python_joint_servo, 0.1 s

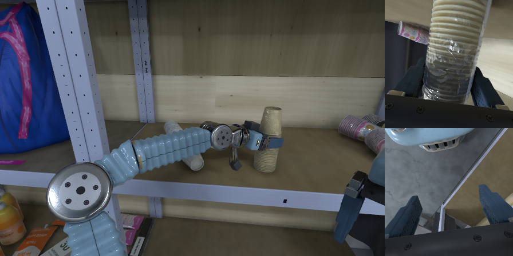R joints -78 26 -34 57 0 115 45, 309 47 145, 0 0 -100, 0 100 0, 94. L joints 111 22 116 101 -30 16 -10, 582 370 109, 95 -17 -25, 17 98 0, 70. Torso joints 255. Camera 30 75 368, 58 73 -36, 78 -62 0
right.servo_j([-1.360, 0.450, -0.588, 0.999, -0.001, 2.012, 0.788])
right.gripper.move(0.094)
left.servo_j([1.931, 0.378, 2.023, 1.765, -0.527, 0.276, -0.171])
left.gripper.move(0.070)
torso.move(0.255)

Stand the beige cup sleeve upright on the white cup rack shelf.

left.servo_j([1.934, 0.378, 2.024, 1.768, -0.527, 0.273, -0.169])
left.gripper.move(0.094)
